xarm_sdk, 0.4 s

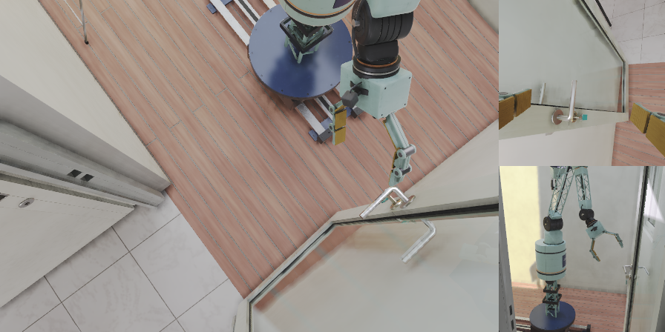R 577 -394 348, 58 -32 -75, -80 -3 -60, 176. Camera 548 -710 1298, -13 10 -99, 60 80 0
arm.set_servo_cartesian([577.1, -394.2, 347.6, -141.5, -16.0, -99.9])
arm.set_gripper_position(850)

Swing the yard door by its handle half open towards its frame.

arm.set_servo_cartesian([585.8, -376.9, 348.4, -140.2, -15.7, -97.5])
